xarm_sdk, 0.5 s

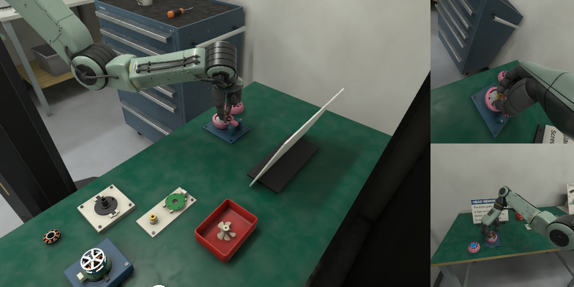R 644 66 67, 0 0 -100, 13 99 0, 17, tips 20 39 147, 30 75 149, 8 75 149, -13 48 77. Base. Camera 711 -661 569, -9 75 -66, 99 13 1
arm.set_servo_cartesian([644.3, 66.0, 66.5, 179.8, 0.1, 172.4])
arm.set_gripper_position(125)
arm.move_thumb(20.0, 39.0, 147.3)
arm.move_index(30.4, 74.9, 149.1)
arm.move_middle(8.0, 75.3, 148.7)
arm.move_ring(-13.3, 48.4, 76.9)
base.move(0.0, 0.0, 0.0)

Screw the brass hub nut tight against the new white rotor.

arm.set_servo_cartesian([639.9, 79.8, 66.6, 179.8, 0.1, 172.3])
arm.set_gripper_position(180)
arm.move_thumb(19.9, 34.4, 148.6)
arm.move_index(30.4, 78.0, 149.5)
arm.move_middle(8.0, 78.0, 150.0)
arm.move_ring(-13.3, 48.1, 80.0)
